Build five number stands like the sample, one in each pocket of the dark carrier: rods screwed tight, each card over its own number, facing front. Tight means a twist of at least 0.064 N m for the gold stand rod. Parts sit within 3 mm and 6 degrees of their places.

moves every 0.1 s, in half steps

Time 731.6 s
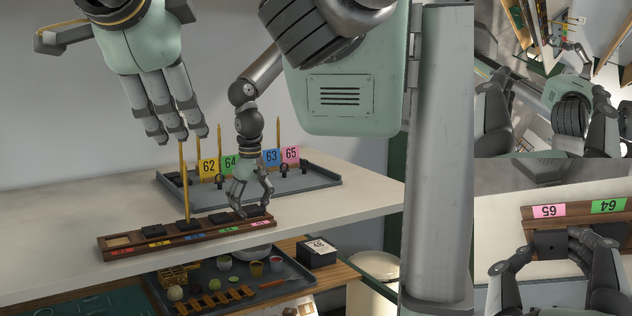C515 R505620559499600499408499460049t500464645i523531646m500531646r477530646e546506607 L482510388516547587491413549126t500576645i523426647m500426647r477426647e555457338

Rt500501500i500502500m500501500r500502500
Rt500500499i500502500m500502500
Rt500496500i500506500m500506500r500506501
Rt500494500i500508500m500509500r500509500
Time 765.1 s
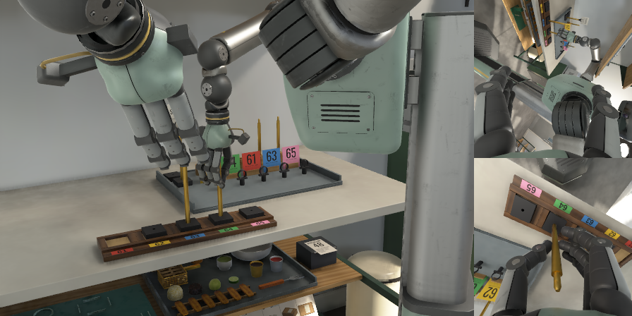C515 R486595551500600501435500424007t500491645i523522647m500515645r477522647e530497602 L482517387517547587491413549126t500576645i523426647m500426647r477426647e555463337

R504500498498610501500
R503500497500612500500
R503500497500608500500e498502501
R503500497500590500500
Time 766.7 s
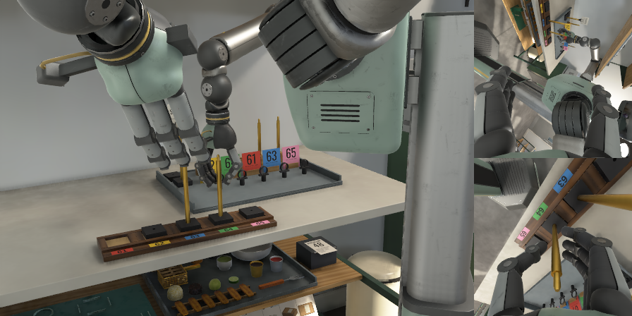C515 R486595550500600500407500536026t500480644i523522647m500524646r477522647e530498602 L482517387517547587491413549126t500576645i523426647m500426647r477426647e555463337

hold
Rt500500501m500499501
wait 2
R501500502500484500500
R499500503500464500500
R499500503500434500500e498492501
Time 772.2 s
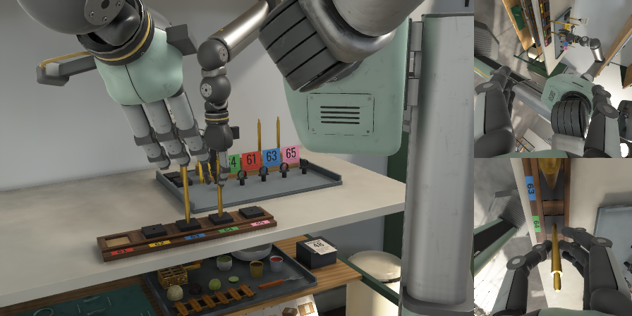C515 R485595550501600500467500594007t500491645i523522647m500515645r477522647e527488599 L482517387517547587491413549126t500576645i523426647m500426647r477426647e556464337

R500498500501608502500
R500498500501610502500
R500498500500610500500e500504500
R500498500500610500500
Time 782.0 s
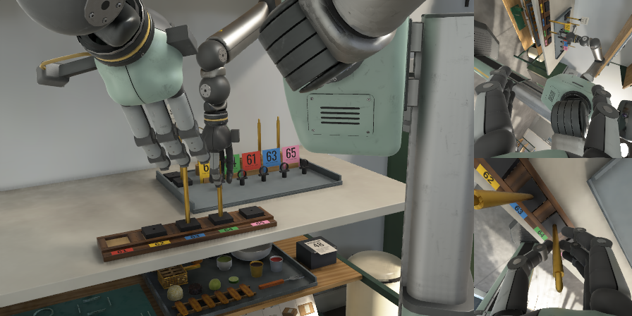C515 R485595550500600500527500596007t500492645i523522647m500517645r477522647e527490599 L482517387517547587491413549126t500576645i523426647m500426647r477426647e556464337

R499500503500612500500e499506503
R500500504500610500500
R500500504500608500500
R502500504500610500500e503508503
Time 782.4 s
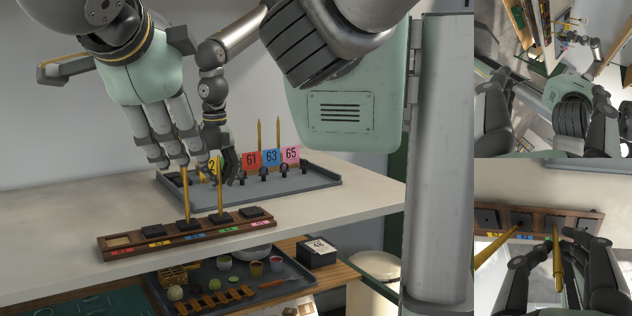C515 R484596550501600500589500545007t500492645i523522647m500517645r477522647e527492600 L482517387517547587491413549126t500576645i523426647m500426647r477426647e555463337

R502500504501612502500
R504500505501608502500
R504500505500608500500e506506504
R503500503498608501500
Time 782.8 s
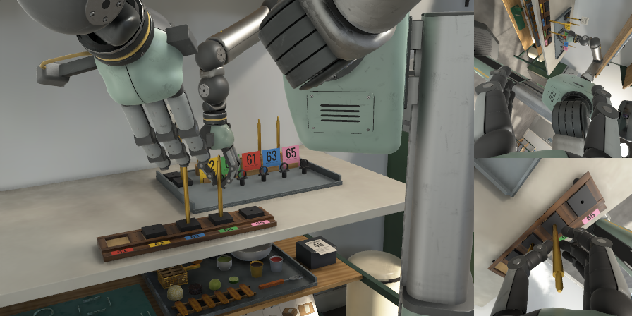C515 R484596551500600500594500466007t500492645i523522647m500517645r477522647e528493600 L482517387517547587491413549126t500576645i523426647m500426647r477426647e555463337

R505500502500610500500
R506500504500610500500e503504501
R506500504500610500500
R507500501500610500500
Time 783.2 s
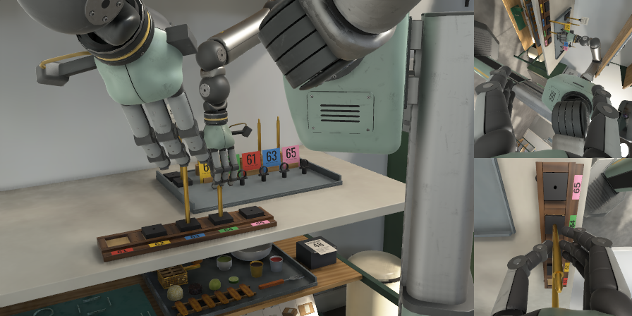C515 R485596552500600500540500408007t500492645i523522647m500517645r477522647e529494601 L482517387517547587491413549126t500576645i523426647m500426647r477426647e555463337

R506500499500608500500
R506500499500612500500e503504503
R504500500500610500500
R504500498500610500500
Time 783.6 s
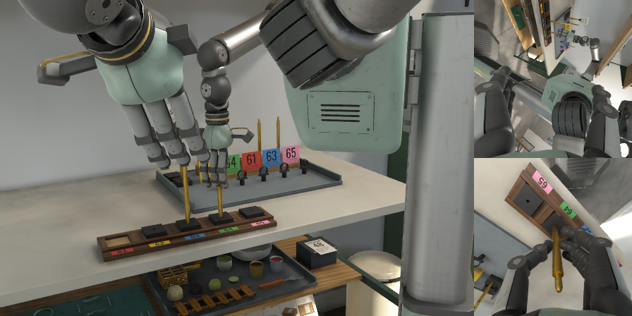C515 R486596552500600500460500408007t500492645i523522647m500517645r477522647e530496602 L482517387517547587491413549126t500576645i523426647m500426647r477426647e555463337

R505500498500610500500e500504500
R505500498500612500500
R503500497501612502500
R503500497501608502500e500506500
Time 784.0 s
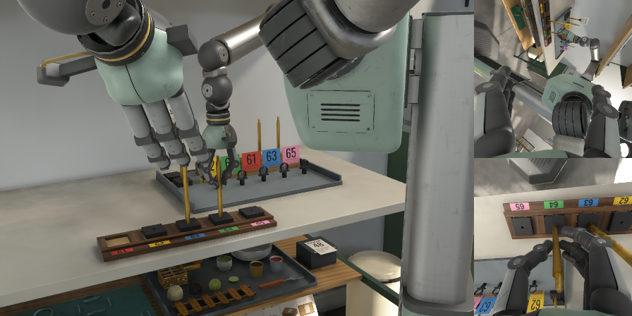C515 R486596551500600501406500467007t500492645i523522647m500517645r477522647e531498602 L482517387517547587491413549126t500576645i523426647m500426647r477426647e555463337

R503502497500608500500
R501500497500592500500
R500500500500572500500
R500500500500550500500e498498501
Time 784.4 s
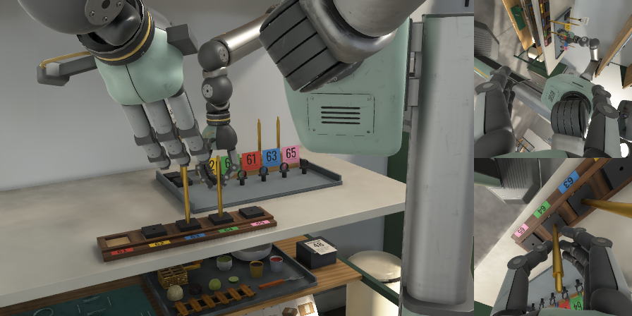C515 R486596550500600501404500528007t500492645i523522647m500517645r477522647e530499602 L482517387517547587491413549126t500576645i523426647m500426647r477426647e556464337

R502500499500530500500
R502500499500516500500
hold
R501500502
hold
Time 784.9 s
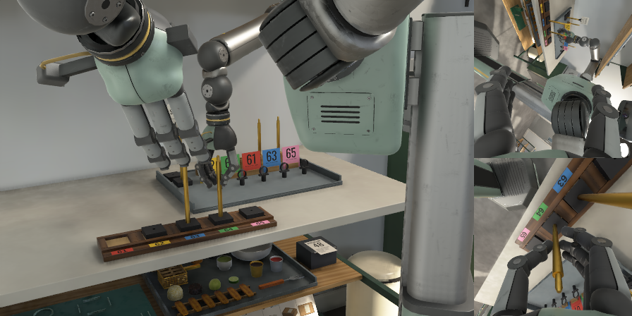C515 R486596550500600501408500538007t500492645i523522647m500516645r477522647e530498602 L482517387517547587491413549126t500576645i523426647m500426647r477426647e555463337

Rt500491500m500506500
Rt500494498m500505499
Rt500494498
Rt500492499m500506500
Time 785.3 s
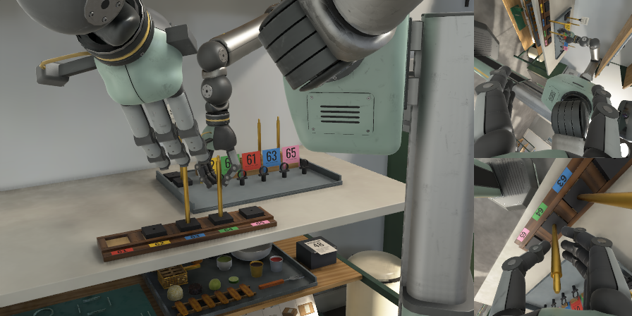C515 R486596550500600501407500538017t500486643i523522647m500521644r477522647e530499602 L482517387517547587491413549126t500576645i523426647m500426647r477426647e555464337

Rt500493501m500503502
Rm500501502
Rt500498501
Rm500499501
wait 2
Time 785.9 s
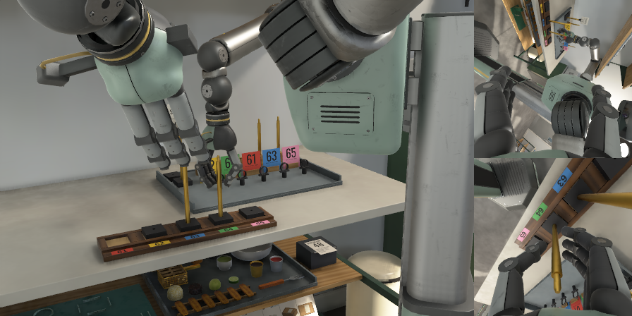C515 R486596550500600501407500538025t500481645i523522647m500523647r477522647e530499602 L482517387517547587491413549126t500576645i523426647m500426647r477426647e555463337

R501498502500484500500
R499498503500464500500
R501498502500434500500
R501498502500406500500e501492502
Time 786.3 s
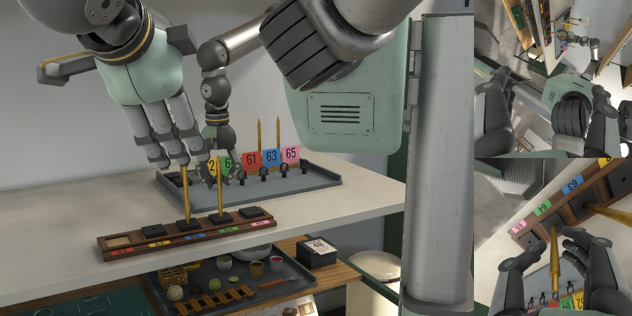C515 R486596550500600501400500502025t500481645i523522647m500523647r477522647e530498602 L482517387517547587491413549126t500576645i523426647m500426647r477426647e555463337

R501500502500392500500
R501500502500392500500
R503500501500392500500e501492502
R501498502500392500500
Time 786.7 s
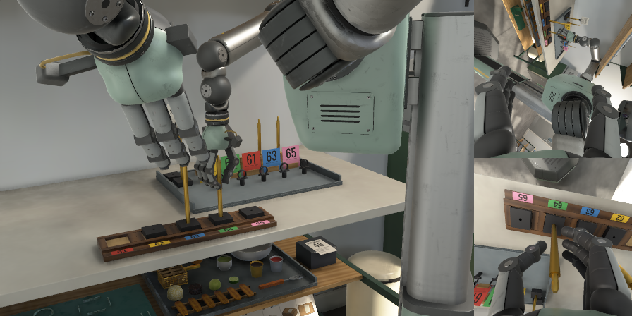C515 R485596551500600501429500429025t500481645i523522647m500523647r477522647e530497602 L482517387517547587491413549126t500576645i523426647m500426647r477426647e555463337

R500498500500392500500
R501500502500390500500e497492497
R500500500500394500500
R502498499500394500500
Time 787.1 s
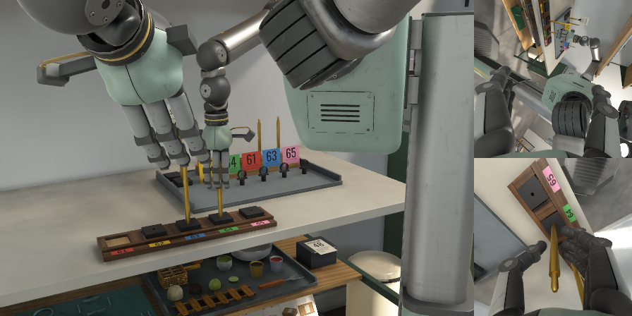C515 R485596551500600500502500400025t500481645i523522647m500523647r477522647e529495601 L482517387517547587491413549126t500576645i523426647m500426647r477426647e555463337

R501498497500390500500e497492499
R502498499500390500500
R501500497500390500500
R502500499500394500500e495492498
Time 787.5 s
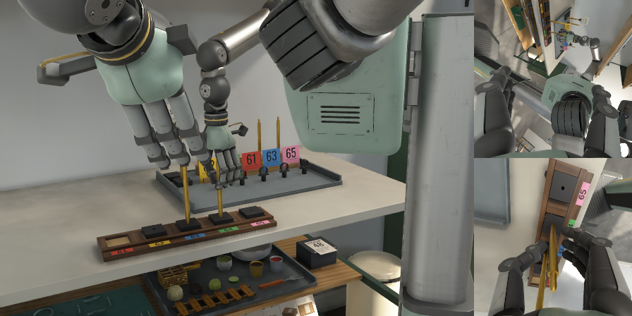C515 R485596550500600500574500433025t500481645i523522647m500523647r477522647e529495601 L482517387517547587491413549126t500576645i523426647m500426647r477426647e556464337

R502500499500394500500
R502500499500392500500
R501500497500390500500e497492499
R502498499500390500500
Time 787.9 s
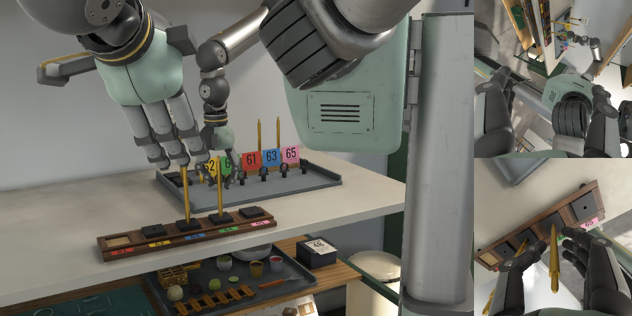C515 R485596550500600500600500508025t500481645i523522647m500523647r477522647e528493600 L482517387517547587491413549126t500576645i523426647m500426647r477426647e555463337

R504498498500390500500
R504498498500394500500e497490499
R503498501501410502500
R503498501500430500500
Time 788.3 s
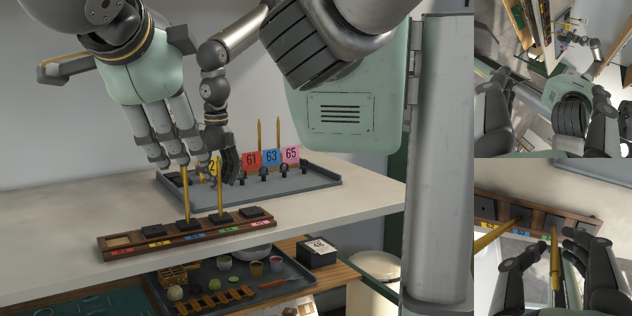C515 R485596550500600500569500572025t500481645i523522647m500523647r477522647e527491600 L482517387517547587491413549126t500576645i523426647m500426647r477426647e555463337

R502500499500452500500
R502500499498470501500
R503500501498486501500
R503498501500496500500
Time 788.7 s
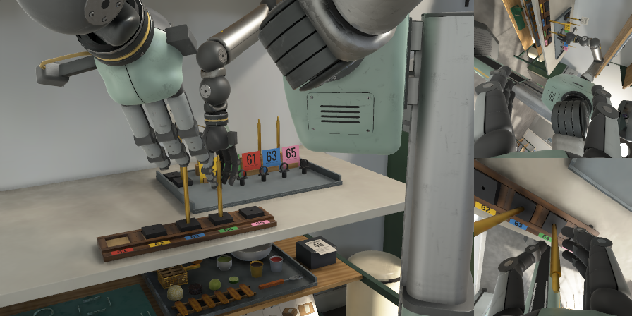C515 R485596550500600499554500584025t500481645i523522647m500523647r477522647e528491600 L482517387517547587491413549126t500576645i523426647m500426647r477426647e555463337

hold
hold
Rt500509500m500494500
Rm500489497
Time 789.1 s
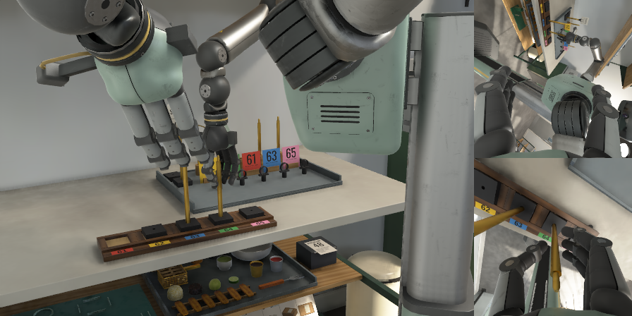C515 R485596550500600500554500584019t500484645i523522647m500520647r477522647e527491600 L482517387517547587491413549126t500576645i523426647m500426647r477426647e555463337

Rt500508500m500489496
Rm500489496
Rt500503500m500490496
Rt500505500m500490496
Rt500507500m500490496
Rt500509499
Rt500510497
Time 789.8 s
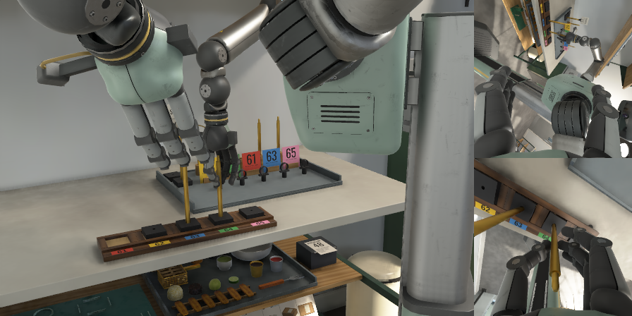C515 R485596550500600500554500584007t500490647i523522647m500515645r477522647e527491600 L482517387517547587491413549126t500576645i523426647m500426647r477426647e555463337

Rt500510495
R503500501t500509494
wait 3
R503498501500516500500e497494499
R500498500500532500500
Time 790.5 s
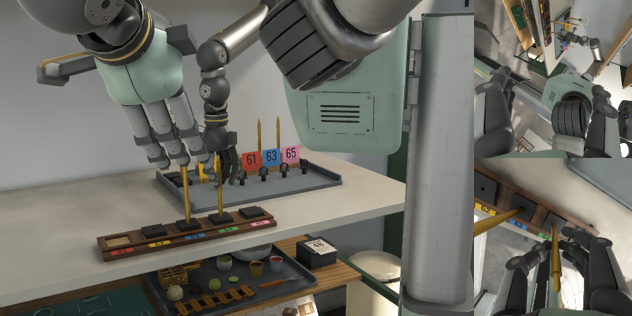C515 R485596550501600500558500581007t500490645i523522647m500515645r477522647e527491600 L482517387517547587491413549126t500576645i523426647m500426647r477426647e555463337

R498498501500548500500
R500498500500560500500
R501498502501566502500
R501498502501562502500
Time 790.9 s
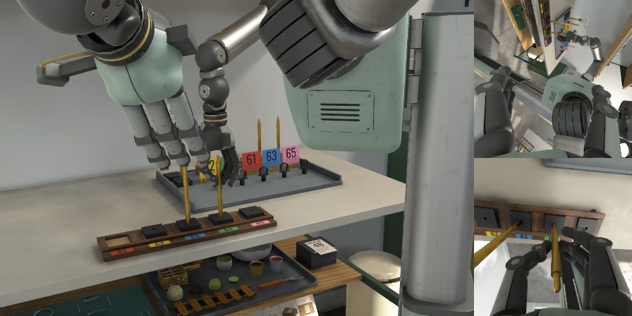C515 R484596550500600500586500551007t500490645i523522647m500515645r477522647e527492600 L482517387517547587491413549126t500576645i523426647m500426647r477426647e555463337

R503498501500544500500e500498500
R503498501500528500500
R501498502500512500500
hold
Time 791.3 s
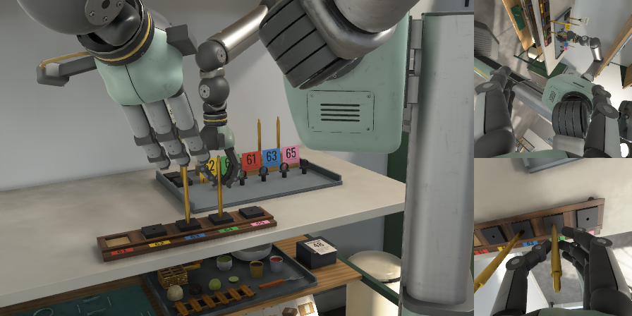C515 R484596550500600500596500529007t500490645i523522647m500515645r477522647e527492600 L482517387517547587491413549126t500576645i523426647m500426647r477426647e555463337

R503498501
hold
R503498501500502500500
R503498501500516500500
R503498501500530500500
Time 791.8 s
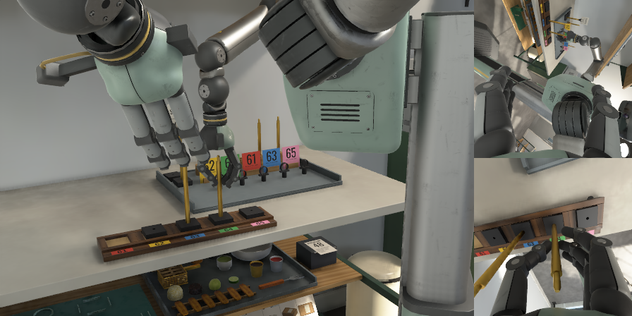C515 R484596550500600500597500525007t500490645i523522647m500515645r477522647e527492600 L482517387517547587491413549126t500576645i523426647m500426647r477426647e555463337

R503498501500538500500
R503498501501540502500
R502498504501542502500
R502498504500540500500
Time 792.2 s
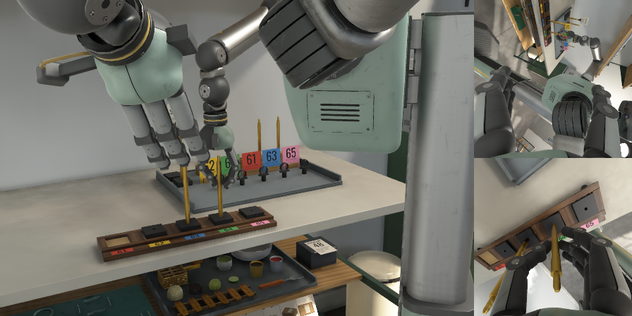C515 R484596551500600500600500495007t500490645i523522647m500515645r477522647e528493600 L482517387517547587491413549126t500576645i523426647m500426647r477426647e555463337

R501498502500530500500e500496500
R501498502500522500500
hold
hold
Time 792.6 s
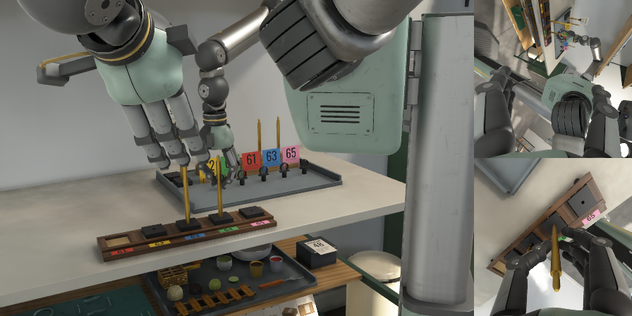C515 R484596551500600500598500478007t500490645i523522647m500515645r477522647e528493600 L482517387517547587491413549126t500576645i523426647m500426647r477426647e555463337

hold
R503498501498516501500
R503498501498532501500
R503498501500540500500
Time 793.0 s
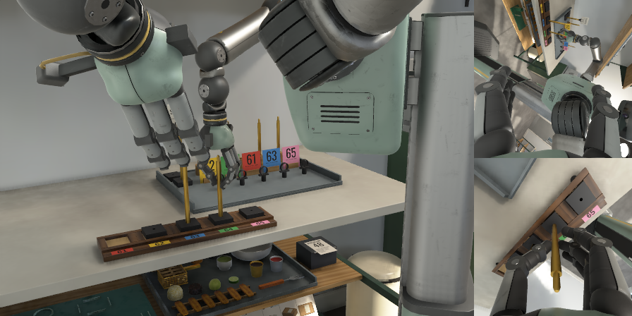C515 R484596551500600499594500467007t500490645i523522647m500515645r477522647e528494601 L482517387517547587491413549126t500576645i523426647m500426647r477426647e555463337

R503498501500540500500
R503498501500542500500
R503498503501540502500
R503498503501532502500e499496498
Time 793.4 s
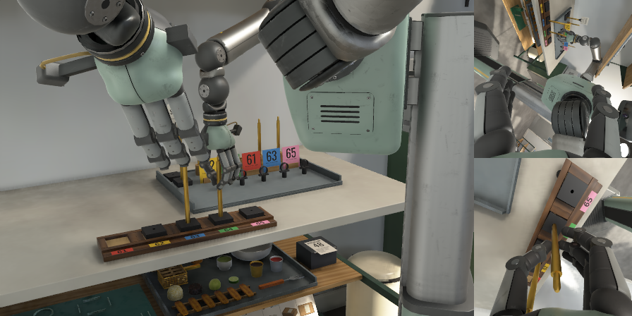C515 R484596551499600500580500440007t500490645i523522647m500515645r477522647e529495601 L482517387517547587491413549126t500576645i523426647m500426647r477426647e555463337

R503498503500522500500
R503498501
hold
R503498501500500500500
hold
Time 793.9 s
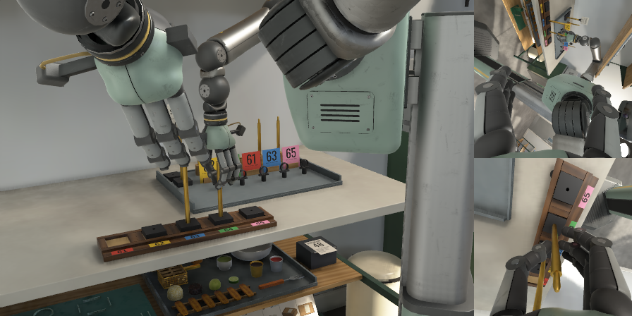C515 R484596551500600500574500432007t500490645i523522647m500515645r477522647e529494601 L482517387517547587491413549126t500576645i523426647m500426647r477426647e555463337

R503498501500504500500
R503498501500516500500
R504498500500530500500
R504498500500538500500
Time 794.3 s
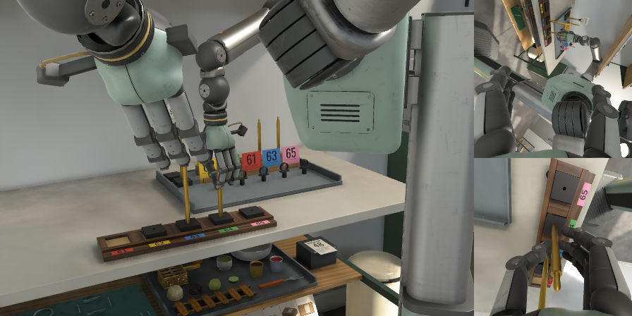C515 R485596551500600500565500424007t500490645i523522647m500515645r477522647e529494601 L482517387517547587491413549126t500576645i523426647m500426647r477426647e555463337

R503498501500540500500
R503498503500540500500
R503498503500540500500
R503498501500532500500
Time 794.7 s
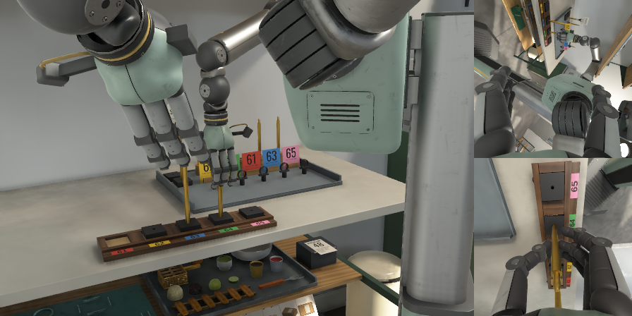C515 R485596552500600500540500408007t500491645i523522647m500515645r477522647e530495601 L482517387517547587491413549126t500576645i523426647m500426647r477426647e555463337

R503498501501522502500
R503498501501512502500
hold
hold
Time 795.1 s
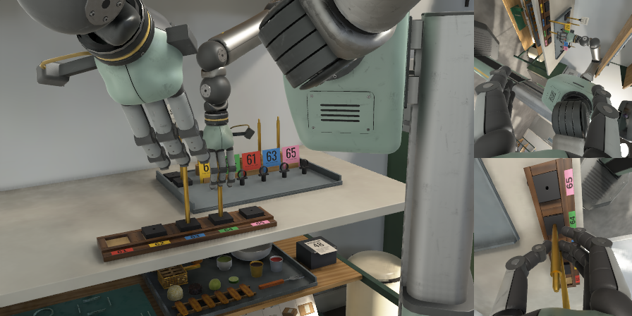C515 R485596552499600500529500404007t500491645i523522647m500515645r477522647e530496602 L482517387517547587491413549126t500576645i523426647m500426647r477426647e555463337

R503498501500514500500e497494497
R503500501500532500500
R503500501500540500500
R504498500500542500500
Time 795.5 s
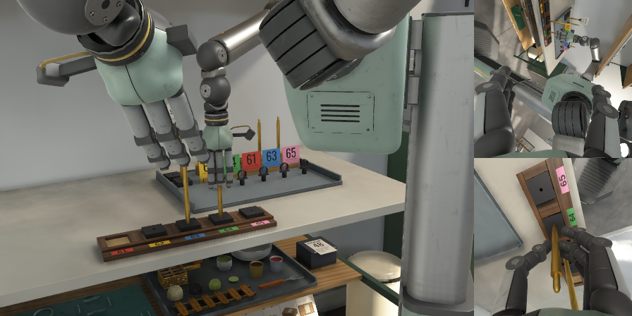C515 R485596552499600500511500401007t500491644i523522647m500515645r477522647e530495601 L482517387517547587491413549126t500576645i523426647m500426647r477426647e555463337

R504498500500540500500
R504498500500538500500
R504498500500532500500
R504498498500522500500
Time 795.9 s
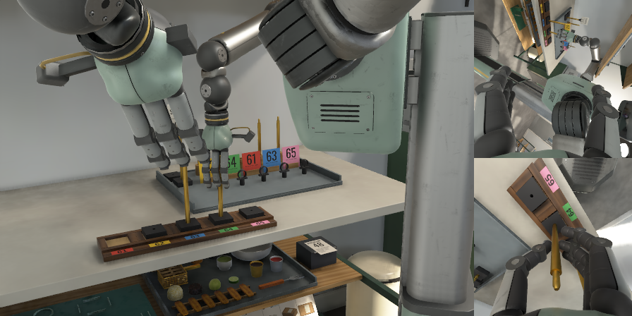C515 R485596552499600500483500401006t500491644i523522647m500515645r477522647e530496602 L482517387517547587491413549126t500576645i523426647m500426647r477426647e555463337

R504498498500512500500
hold
R503500501
hold
R503498501500502500500
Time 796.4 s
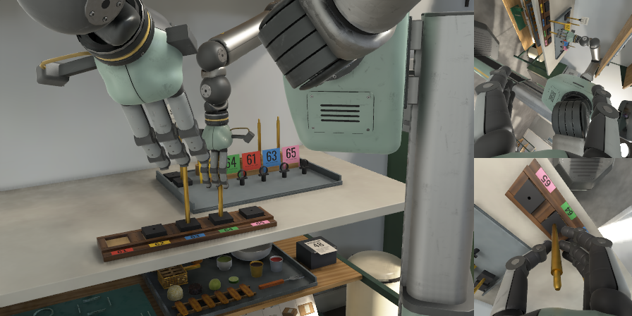C515 R485596551500600500478500403006t500491644i523522647m500515645r477522647e530497602 L482517387517547587491413549126t500576645i523426647m500426647r477426647e555463337

R503498501500516500500
R503500501500530500500e501496502
R504500500500538500500
R504498500500540500500
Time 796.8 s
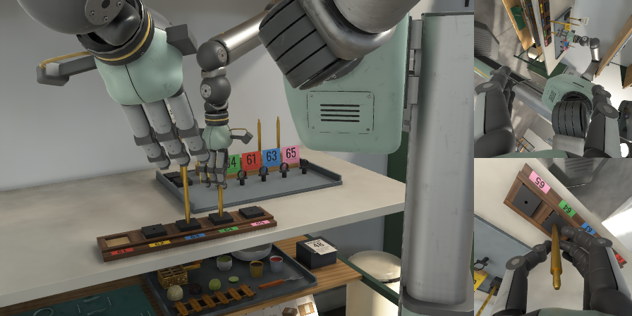C515 R485596552500600500460500408006t500492644i523522647m500515645r477522647e530496602 L482517387517547587491413549126t500576645i523426647m500426647r477426647e555463337

R504498498500542500500
R504500500500540500500
R504500500500532500500
R504500498500522500500
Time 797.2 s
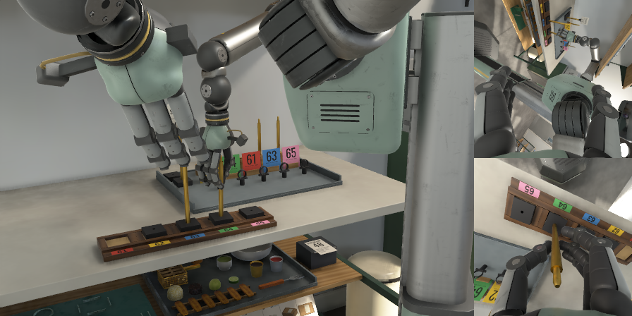C515 R486596552500600501436500423003t500493643i523522647m500513644r477522647e530497602 L482517387517547587491413549126t500576645i523426647m500426647r477426647e555463337

R504500498500512500500
Rt500494503
Rt500494503
Rt500495502
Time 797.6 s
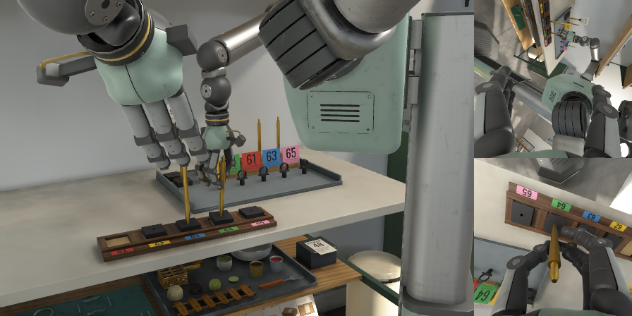C515 R486596551500600501432501427000t500492644i523522647m500508642r477522647e530497602 L482517387517547587491413549126t500576645i523426647m500426647r477426647e555463337

Rt500498501m500495498
Rm500494497
Rm500494497
Rm500494496
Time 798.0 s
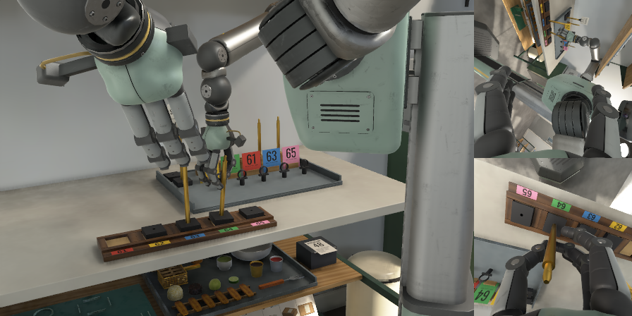C515 R486596551500600501432501427000t500490645i523522647m500505641r477522647e530497602 L482517387517547587491413549126t500576645i523426647m500426647r477426647e555463337

Rm500493496
Rt500491500m500508503
Rm500510504
Rm500510504
